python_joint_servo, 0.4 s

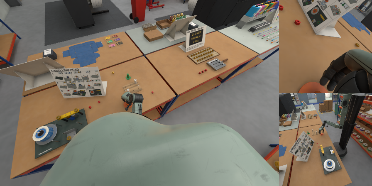R joints 28 -7 116 25 -82 -42, 477 -95 46, 0 0 -100, 96 29 0, 42, tips 20 25 149, 31 87 150, 8 87 150, -13 49 80. Torso joints 755. Base. Head -26 59. Camera 90 -30 859, 45 -23 -86, -45 -89 0
arm.servo_j([0.481, -0.126, 2.028, 0.438, -1.424, -0.731])
arm.gripper.move(0.042)
arm.move_thumb(0.020, 0.025, 0.149)
arm.move_index(0.031, 0.087, 0.150)
arm.move_middle(0.008, 0.087, 0.150)
arm.move_ring(-0.013, 0.049, 0.080)
torso.move(0.755)
base.move(0.000, 0.000, 0.000)
head.move(-0.462, 1.038)

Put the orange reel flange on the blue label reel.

arm.servo_j([0.481, -0.132, 1.984, 0.442, -1.378, -0.753])
arm.gripper.move(0.041)
arm.move_thumb(0.020, 0.027, 0.149)
arm.move_index(0.031, 0.086, 0.150)
arm.move_middle(0.008, 0.086, 0.150)
